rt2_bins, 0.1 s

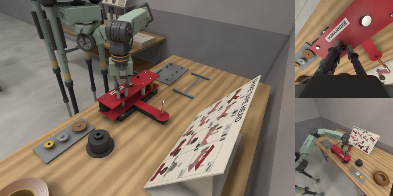R 707 -117 109, 0 1 -100, 51 86 0, 18. Base. Camera 1178 -444 522, -56 56 -61, 68 73 5

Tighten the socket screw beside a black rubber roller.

0 128 128 128 128 128 128 216 128 128 128
